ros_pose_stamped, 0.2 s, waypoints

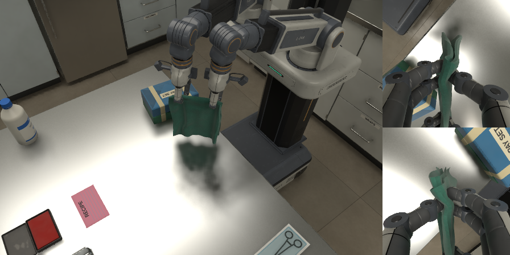R 580 114 1075, 3 -4 -100, -74 -67 0, 0, tips 0 -7 143, 12 8 145, -12 8 144. L 508 191 1076, 5 -6 -100, 74 67 0, 0, tips 0 7 143, 12 -7 145, -12 -8 145. Camera 963 734 1810, -36 -53 -77, -82 57 0
right_pose: {position: {x: 0.5805, y: 0.1140, z: 1.0750}, orientation: {x: 0.913, y: -0.407, z: 0.020, w: 0.011}}
right_gripper: {position: 0.0000}
right_thumb: {thumb_x: 0.0000, thumb_y: -0.0070, thumb_z: 0.1428}
right_index: {index_x: 0.0115, index_y: 0.0076, index_z: 0.1447}
right_middle: {middle_x: -0.0115, middle_y: 0.0078, middle_z: 0.1442}
left_pose: {position: {x: 0.5077, y: 0.1915, z: 1.0757}, orientation: {x: 0.405, y: 0.913, z: -0.017, w: 0.034}}
left_gripper: {position: 0.0000}
left_thumb: {thumb_x: 0.0000, thumb_y: 0.0070, thumb_z: 0.1433}
left_index: {index_x: 0.0115, index_y: -0.0070, index_z: 0.1446}
left_middle: {middle_x: -0.0115, middle_y: -0.0077, middle_z: 0.1450}

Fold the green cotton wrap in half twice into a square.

right_pose: {position: {x: 0.5731, y: 0.0995, z: 1.0756}, orientation: {x: 0.907, y: -0.421, z: 0.019, w: 0.012}}
right_thumb: {thumb_x: 0.0000, thumb_y: -0.0004, thumb_z: 0.1398}
right_index: {index_x: 0.0115, index_y: 0.0030, index_z: 0.1426}
right_middle: {middle_x: -0.0115, middle_y: 0.0029, middle_z: 0.1423}
left_pose: {position: {x: 0.5042, y: 0.1809, z: 1.0764}, orientation: {x: 0.420, y: 0.907, z: -0.018, w: 0.034}}
left_thumb: {thumb_x: 0.0000, thumb_y: -0.0006, thumb_z: 0.1400}
left_index: {index_x: 0.0115, index_y: -0.0012, index_z: 0.1424}
left_middle: {middle_x: -0.0115, middle_y: -0.0013, middle_z: 0.1422}
